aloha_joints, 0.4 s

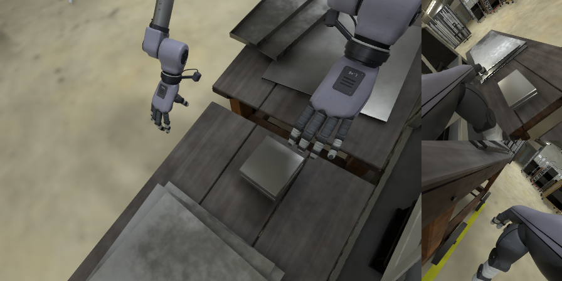R joints 42 -4 7 164 13 -164, 597 -107 647, 0 0 -100, 100 0 0, 96, tips 15 -12 123, 26 105 124, 5 106 125, -16 106 122, -40 102 103. L joints 10 14 107 15 -78 0, 528 334 904, 2 1 -100, -100 8 -2, 96, tips 15 34 109, 28 -127 109, 5 -127 111, -18 -128 107, -44 -121 87. Torso joints 489. Base. Camera 829 388 1390, -26 -40 -88, -59 79 -18
[0.173, 0.249, 1.862, 0.266, -1.363, -0.007, 1.00, 0.015, 0.034, 0.109, 0.028, -0.127, 0.109, 0.005, -0.127, 0.111, -0.018, -0.128, 0.107, -0.044, -0.121, 0.087, 0.733, -0.062, 0.128, 2.862, 0.225, -2.864, 1.00, 0.015, -0.012, 0.123, 0.026, 0.105, 0.124, 0.005, 0.106, 0.125, -0.016, 0.106, 0.122, -0.040, 0.102, 0.103, 0.489, 0.000, 0.000, 0.000]

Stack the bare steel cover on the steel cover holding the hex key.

[0.027, 0.424, 1.996, 0.395, -1.329, 0.097, 1.00, 0.015, 0.034, 0.108, 0.029, -0.128, 0.109, 0.005, -0.128, 0.110, -0.019, -0.128, 0.107, -0.044, -0.121, 0.088, 0.729, -0.062, 0.138, 2.866, 0.229, -2.867, 1.00, 0.015, -0.012, 0.123, 0.026, 0.105, 0.124, 0.005, 0.106, 0.125, -0.016, 0.106, 0.122, -0.040, 0.102, 0.103, 0.489, 0.000, 0.000, 0.000]
